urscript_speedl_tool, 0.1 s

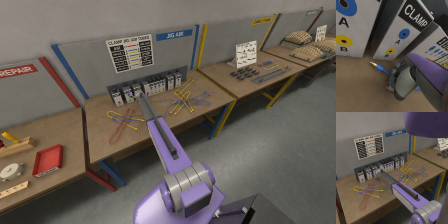R -253 843 925, -7 100 5, 15 -3 99, 0, tips 18 39 103, 20 54 103, 7 34 82, -8 30 74, -17 31 66. Base. Camera 838, 0 73 68, 100 0 0

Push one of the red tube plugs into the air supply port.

speedl(in_tool([0.000, 0.000, 0.000, 0.00, 0.00, 0.00]), a=5)
rq_move(255)
set_thumb([0.000, 0.000, 0.000])
set_index([0.000, 0.000, 0.000])
set_middle([0.000, 0.004, -0.009])
set_ring([0.001, -0.005, -0.015])
set_little([0.000, 0.000, 0.000])
set_base([0.000, 0.000, 0.00])
